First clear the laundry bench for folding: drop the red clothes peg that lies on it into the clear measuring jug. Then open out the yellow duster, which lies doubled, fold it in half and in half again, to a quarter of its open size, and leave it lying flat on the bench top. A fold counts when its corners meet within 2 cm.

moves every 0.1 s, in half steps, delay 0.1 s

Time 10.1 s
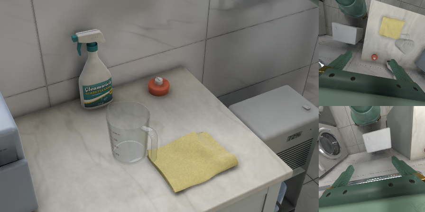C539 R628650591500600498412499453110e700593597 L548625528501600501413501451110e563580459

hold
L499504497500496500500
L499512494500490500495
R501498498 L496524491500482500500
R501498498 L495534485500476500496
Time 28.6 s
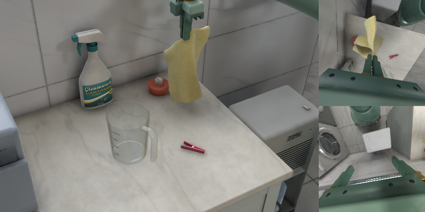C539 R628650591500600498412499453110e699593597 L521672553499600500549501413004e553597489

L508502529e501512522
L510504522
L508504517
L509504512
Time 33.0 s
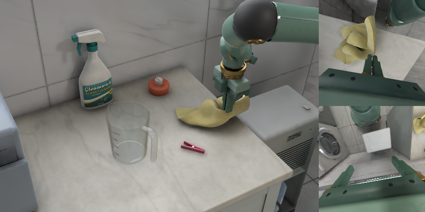C539 R628650591500600498412499453110e699593597 L553714514499600501549501413004e549612457

L517524468
L517526468
L517528468
L516528470
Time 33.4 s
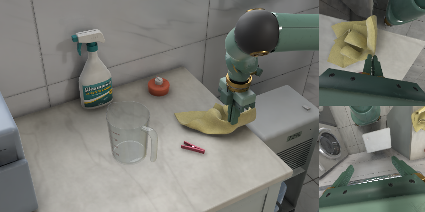C539 R628650591500600498412499453110e699593597 L556720508499600501549501413004e549616453

L518526471
L518526471
L516526470
L513520475
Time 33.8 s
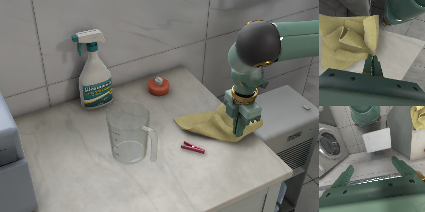C539 R628650591500600498412499453110e699593597 L560725502499600501549501413004e550619450

L510514483
L506508490
hold
hold
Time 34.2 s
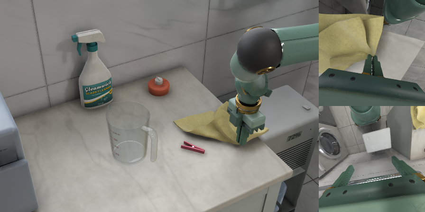C539 R628650591500600498412499453110e699593597 L562729499499600501549501413004e550622448

hold
L500498500500500500514
L501498498500500500511
L501500498
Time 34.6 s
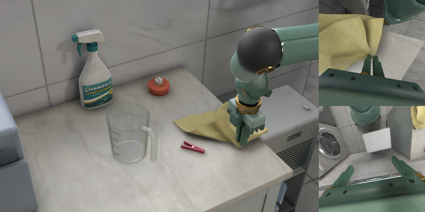C539 R628650591500600498412499453110e699593597 L562729499499600501549502413018e550621448

hold
L500500500500500500515
hold
hold
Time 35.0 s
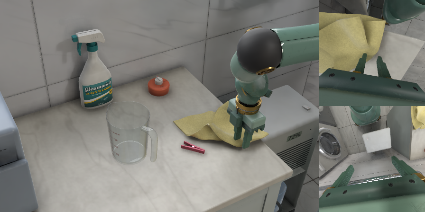C539 R628650591500600498412499453110e699593597 L562729499499600501549501413030e550622448

hold
L500494500500500500510
L500482500
L498466499500500500505
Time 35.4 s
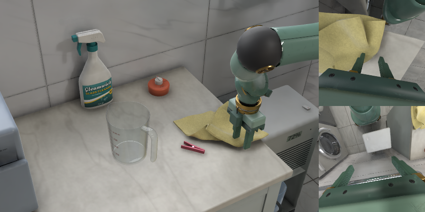C539 R628650591500600498412499453110e699593597 L562727499499600501549501413040e550619450

L493452500
L488452500
L494472499
hold
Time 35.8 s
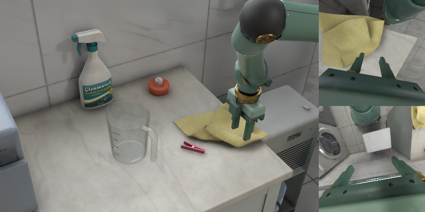C539 R629650591500600498412499453110e699593597 L560719499499600501549502413045e551606455

hold
hold
hold
L494488499499506502500
L487478499499512502500
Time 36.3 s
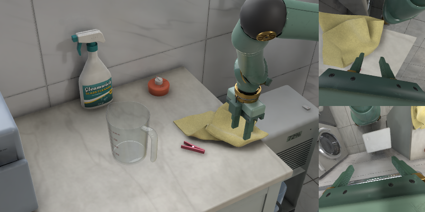C539 R628650591500600498412499453110e699593597 L560719499499600501549501413045e551604456

L479466499500520500500
L474460496500526500500
L472460497500528500500
L472466497500528500500
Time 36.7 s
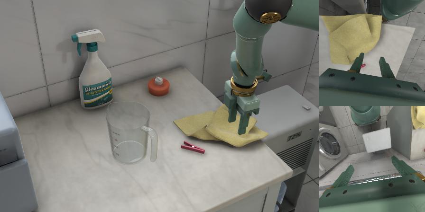C539 R628650591500600498412499453110e699593597 L555711498499600501534502406045e555594459

L471476494498528499500
L470484496498528499500
L469492497500528500500
L469498497500530500500
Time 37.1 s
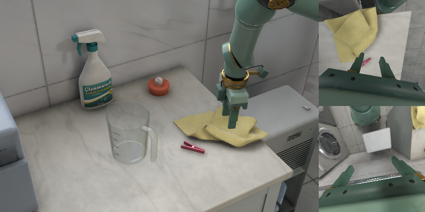C539 R628650591500600498412499453110e699593597 L549706497499600501513501401045e556591457

L468500494500530500500
L467502496500528500500
L468504499500528500500
L466506498499528502500
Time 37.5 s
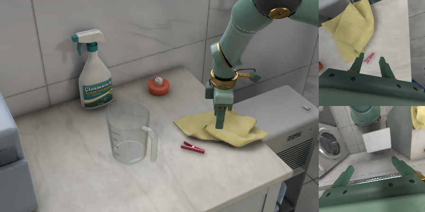C539 R628650591500600498412499453110e699593597 L543707496500600501491501400045e555595453

L466510498499528502500
L468512499500528500500
L465518500500528500500
L465522500500526500500
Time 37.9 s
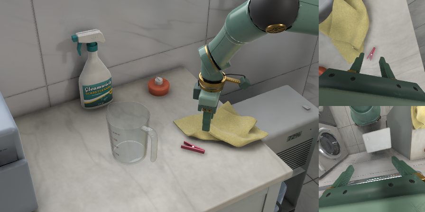C539 R628650591500600498412499453110e699593597 L537709495500600501472501404045e554600451

L472520499500522500500
L481516500501516503500
L490508501501508503500
hold
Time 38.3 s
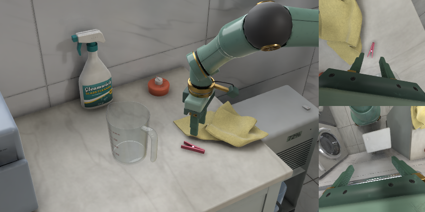C539 R628650591500600498412499453110e699593597 L531714495500600501456501410045e552609448

L501500498500500500500
L501500498
hold
L500500500500500500503
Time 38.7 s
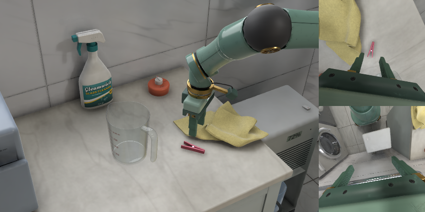C539 R628650591500600498412499453110e699593597 L530714495500600501455501410045e552609448

L502508501
L503518499500500500489
L503530499
L500540500500500500495
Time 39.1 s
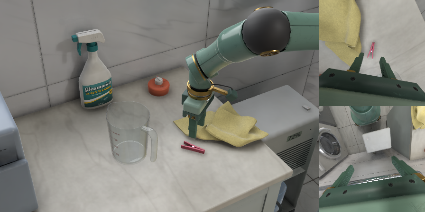C539 R628650591500600498412499453110e699593597 L531717495500600501455501411037e552613448

L502544501
L503546499
L503544499
L500540500
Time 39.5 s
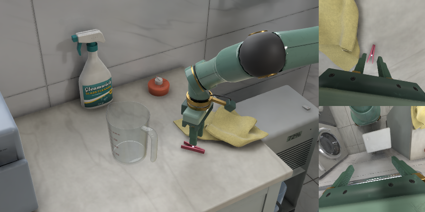C539 R628650591500600498412499453110e699593597 L531727495501600501455501410032e552628443

L498534499
L500524500
L502512501
L502504501
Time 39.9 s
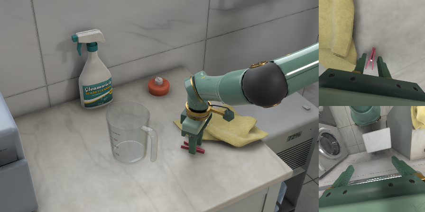C539 R628650591500600498412499453110e699593597 L531733495501600501455501410032e555638440

hold
hold
L500498500500500500496
hold
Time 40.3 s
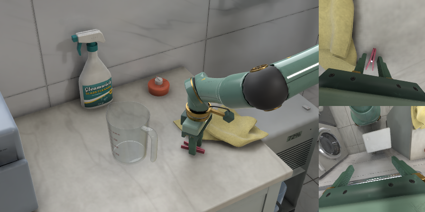C539 R628650591500600498412499453110e699593597 L531734495500600501455501410032e555639440

L500498500500500500496
hold
L501500498500500500496
hold
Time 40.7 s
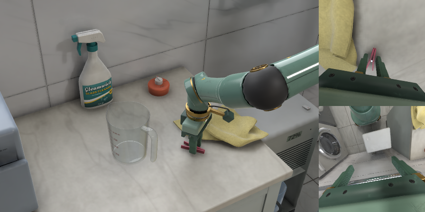C539 R628650591500600498412499453110e699593597 L531733495500600501455501410020e555639440

L500498500501500503496
L500498500
L503498499500500500496
L503500499
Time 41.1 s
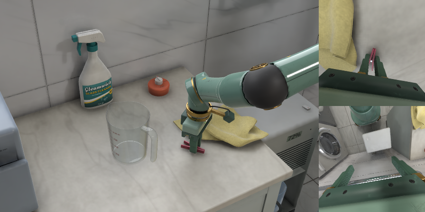C539 R628650591500600498412499453110e699593597 L531733495499600501455501410015e555638441

L500500500500500500496
hold
hold
L500484500
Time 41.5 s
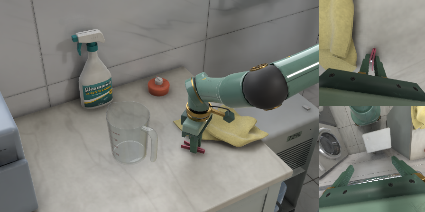C539 R628650591500600498412499453110e699593597 L531734495500600501455501410015e555638440

L500466500
L500446500
L500434500
L496430500
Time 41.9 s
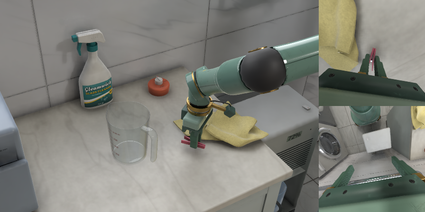C539 R628650591500600498412499453110e699593597 L530725495499600501455501411015e551619447

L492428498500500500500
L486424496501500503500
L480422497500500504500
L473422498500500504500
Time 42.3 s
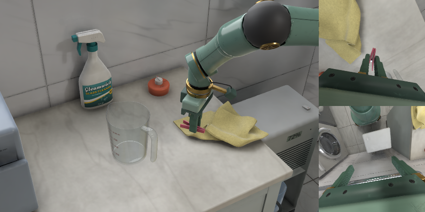C539 R628650591500600498412499453110e699593597 L528709495497600502455500410015e554602450

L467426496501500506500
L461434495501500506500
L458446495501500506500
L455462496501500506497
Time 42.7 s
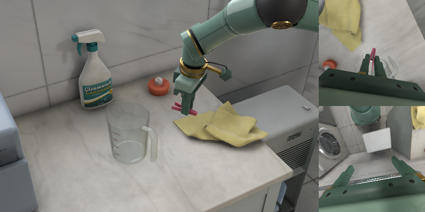C539 R628650591500600498412499453110e699593597 L520694494493600503455499410011e558594448

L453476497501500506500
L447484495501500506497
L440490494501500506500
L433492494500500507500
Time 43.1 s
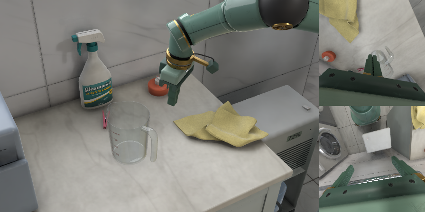C539 R628650591500600498412499453110e699593597 L511689493490599503456499410001e557596448

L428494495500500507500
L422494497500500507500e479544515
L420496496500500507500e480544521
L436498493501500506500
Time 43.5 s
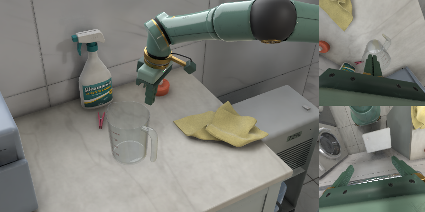C539 R628650591500600498412499453110e700593597 L493688492485599504455497411001e552607451

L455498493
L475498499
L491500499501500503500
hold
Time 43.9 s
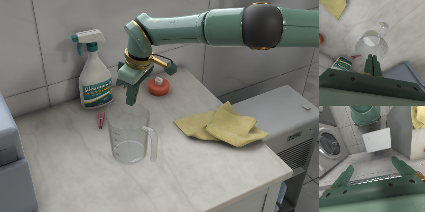C539 R628650591500600498412499453110e699593597 L485688491484599504455497411001e550611454

hold
R503498495 L504496509501496506500
R506500490 L504494521503492511507
R510500483 L505492534503486514500
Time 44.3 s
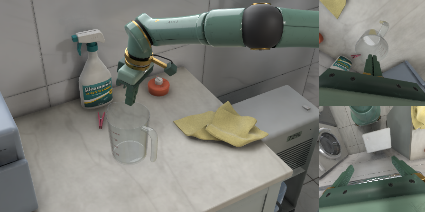C539 R629650590500600498412499453110e700593597 L485687493481598505457496410001e551609453

R514498478 L506492539504482517505
R515498476 L507494542506482520500
R514500478 L505494541506482520505
R514500478 L503494542506482520500
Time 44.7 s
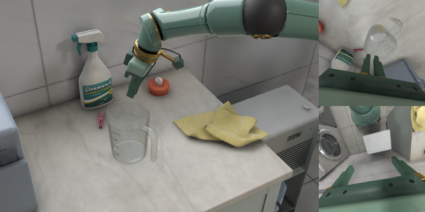C539 R631650585500600498412499453110e702592598 L486687502467594505470494405016e551602458

R514500478 L502496543506482520504
R513500475 L502498543506484520500
R512500477 L500500542508484521504
R512498477 L498504541508484521500
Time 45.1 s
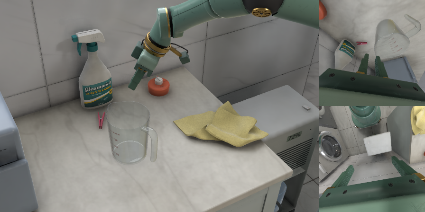C539 R634650581500600498412499453110e703591598 L485687510454589503482495402020e552597466

R514498478 L500508542508484521504
R514500478 L499512544508486521500
R512500477 L497512543508486521500e498516546
R510498480 L496510533507488516500
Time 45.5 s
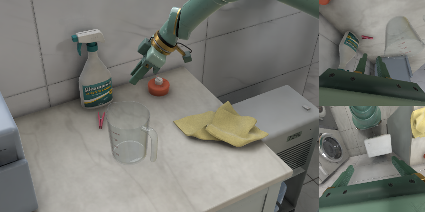C539 R636650576500600498412499453110e704591598 L485689520440580502495498400028e553594482

R507498485 L497506524504490512500
R505498491 L499502513503494507500
L501500503502498504505
L501498498502500501500
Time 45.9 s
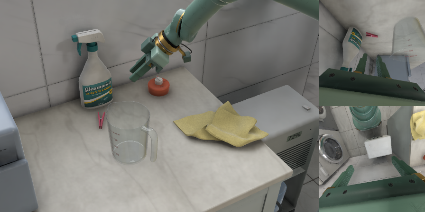C539 R638650573500600498412499453110e705591598 L484691526433574499502501400029e552597487

L501498498500500500497
hold
hold
hold
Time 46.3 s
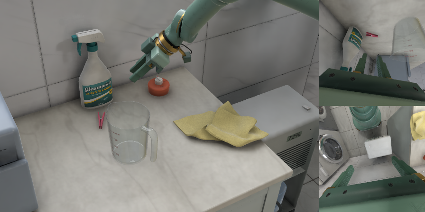C539 R638650573500600498412499453110e705591598 L484691526432574500502501400030e552597487

R501502498
R501506498
R500510500e499510502 Le501502494
R500514500e498516503 L500498500
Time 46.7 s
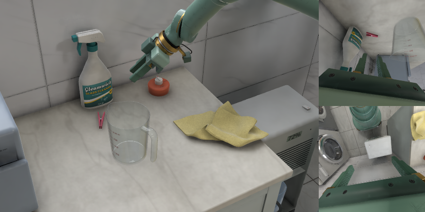C539 R638651573500600498412499453110e705592599 L484691526432574500502502400030e552597487

R502516501e500518504 Le502504492
R502518501e500518504 L500496500e504502493
R501524498e499524506 Le504506493
R501528498e496528507 Le505506491
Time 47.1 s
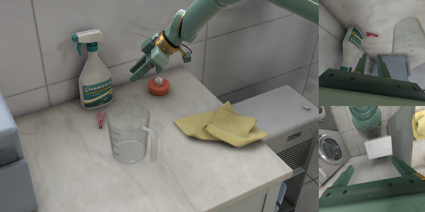C539 R638655573500600498412499453110e704595600 L484691526432574500502502400030e553598486

R500530500e496532510 L501498498e505506491
R500532500e496534510 Le507508493
R501536498e496538510 Le509510494
R501538498e495540511 Le510512492
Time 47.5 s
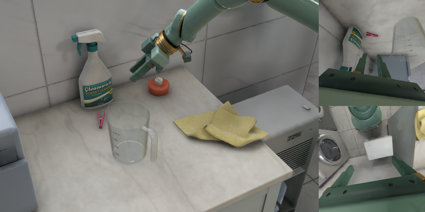C539 R638664573500600498412499453110e703604602 L484691526432574500502502400030e554601484

R502538501e495540511 L500496500500500500500e510512492
R502542501e494542513 Le511512493
R500542500e494542513 Le510514495
R501542498e493542512 Le510516495
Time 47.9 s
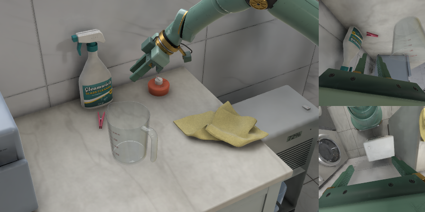C539 R638673574500600498412499453110e702613605 L484690526432574500502502400030e556604482

R501544498498500499500e493544515 Le510516495
R500544500e493544515 Le512516496
R500544500e493544515 Le512518496
R501544498e493544515 L500500500e513520494
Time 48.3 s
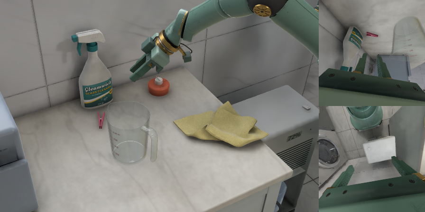C539 R638683574501600497412499453110e700623608 L484690526432574500502502400030e559607480

R501542498e493544515 Le513520494
R501540498e493542515 Le513522494
R501536498e493542515 Le513522494
R501536498e492540514 Le513522494
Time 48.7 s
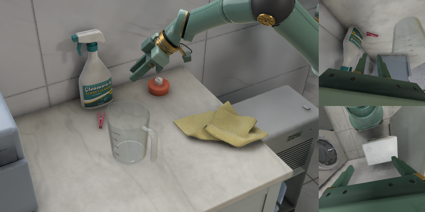C539 R638692573501600497412499453110e699632611 L484690526432574500502502400030e562612479

R500536500e492538514 Le512522496
R500532500e492538514 L501500498e512524496
R503528499e492536514 Le512526496
R501526498e493532512 L500500500e511524497
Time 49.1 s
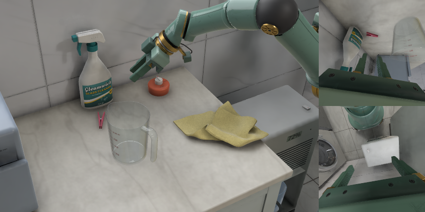C539 R638700573501600497412499453110e697641614 L484691526432574500502502400030e565618478

R501522498e495526509 Le508518498
R501520498502500501500e495520509 Le506514499
R501516498e496516507 L501502498e504512500
R501512498e497512505 Le503510502
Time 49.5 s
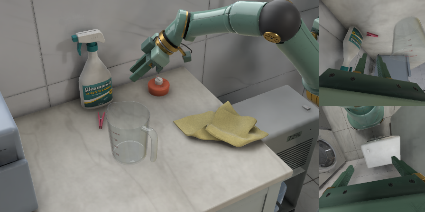C539 R638704573500600498412499453110e696645616 L484691526432574500502502400030e566621477

R501508498e500508504
Re499504502
hold
hold
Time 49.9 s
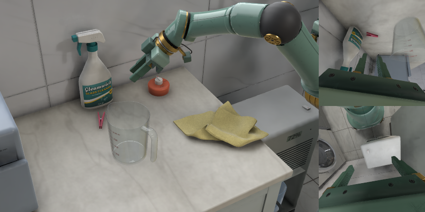C539 R638705573500600498412499453110e695646616 L484691526432574500502502400030e567622477

hold
L494508499
L485518498e479520492
L477530500e466536486
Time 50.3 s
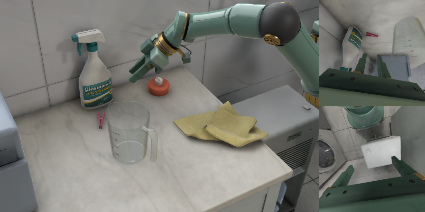C539 R638705573500600498412499453110e695646616 L482693526432574500502501400030e564624477

R501500498 L471536498e460544485
L468538499e458546488
L467540501
L468540499
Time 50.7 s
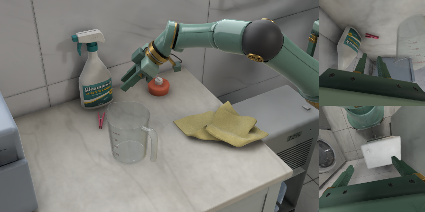C539 R638705573500600498412499453110e695646616 L475701526433574500502501400030e556633475

L468540499
L469538500
L468540499
L468538499
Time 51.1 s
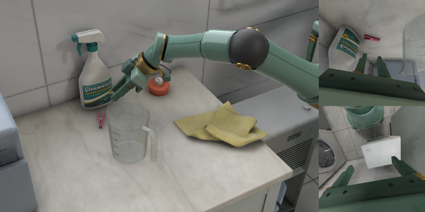C539 R638705573500600498412499453110e695646616 L468710525433574500502501400030e550640477

L468538499
L469538500
L469538500
L474532500
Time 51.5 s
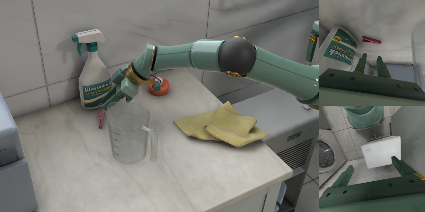C539 R638705573500600498412499453110e695646616 L461719525433574500502501400030e545647480

L482520498
L493508500
L500502500
hold
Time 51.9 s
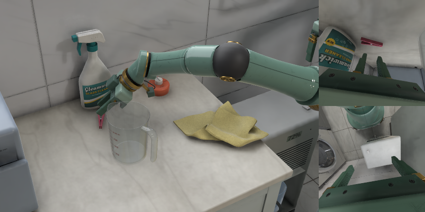C539 R638705573500600498412499453110e695646616 L458722525432574500502502400030e543650482

hold
L491502499
L484506499
L478512498
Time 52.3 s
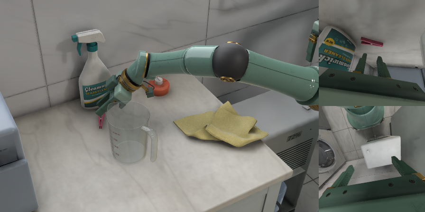C539 R638705573500600498412499453110e695646616 L456723525433574500502501400030e543652483

L475516499
L477520500
L480524497
L487526499
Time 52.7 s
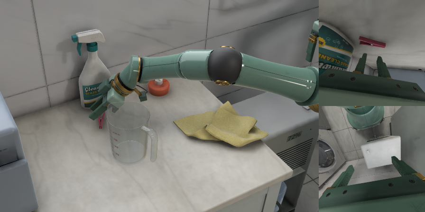C539 R638705573500600498412499453110e695646616 L451728525433574500502501400030e540657486

L491526499
L496520500
L498516499
hold
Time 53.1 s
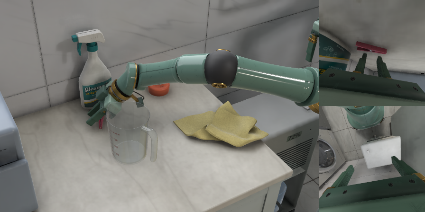C539 R638705573500600498412499453110e695646616 L450733525432574500502501400030e539660488

L501502498
hold
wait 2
L507498500
L514498499
